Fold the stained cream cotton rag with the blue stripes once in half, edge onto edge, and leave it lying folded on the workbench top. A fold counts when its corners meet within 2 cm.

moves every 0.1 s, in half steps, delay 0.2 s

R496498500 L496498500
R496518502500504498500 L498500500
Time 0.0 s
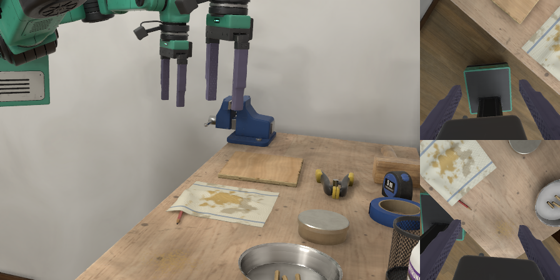C515 R503543466500600500547500412080e442495425 L476559552500600500547500412080e419504601

R494550502500510498494 L502504498500500498494
R492576498498516496500 L506510492
R488590496498522496491 L510518486500502498492
R486596496498526494500 L516528482
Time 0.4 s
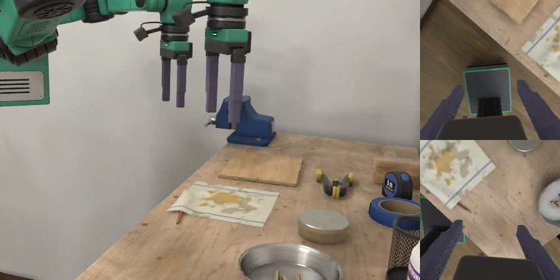C515 R503551467501600500542500409074e441496425 L476560552501600500547500412074e419505601

R488598498498530494493 L520538478498502496494
R502590512498534494500 L520542476
R517576536498536492494 L520540478500502496494
R527556548498530492500 L518530484500502496500
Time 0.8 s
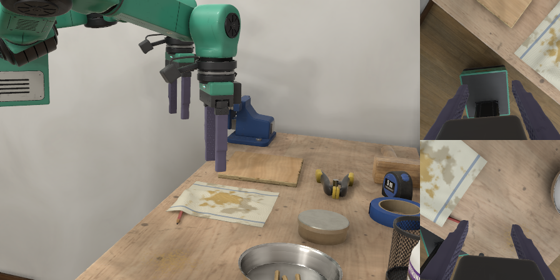C515 R501572466504600497522497402059e439495424 L481568547502600500546499411060e422508597

R531532550498522494500 L510520490
R529516544500520494500 L504512492498500496500
R529514542500520494495e533644543 L504512492498500496495
R539512561498522494500 L504514492
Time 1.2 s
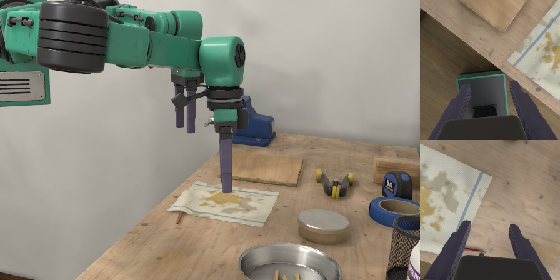C515 R508584476507600495501495400053e450514425 L485574544504600500545498411054e425511593

R551510579498526494495 L508518492500502498495
R557508587498528494500 L510524490
R555506585496528494495 L510528490498502498495
R549506579496530492500 L510530486
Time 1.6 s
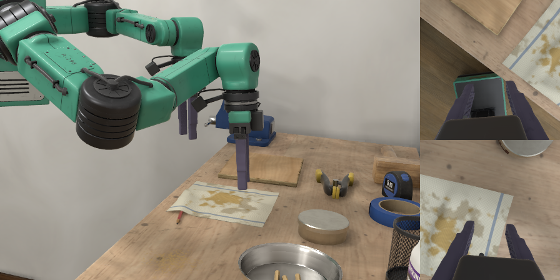C515 R518587490509599493482495402043e459542440 L487578542505600499544497410044e426513591

R545508571496534490496 L510532486500500496495
R543514563498536490500 L510538484500500496500
R539520559498534490496 L512542486500502496497e508516476
R535530553498530492500 L510548488
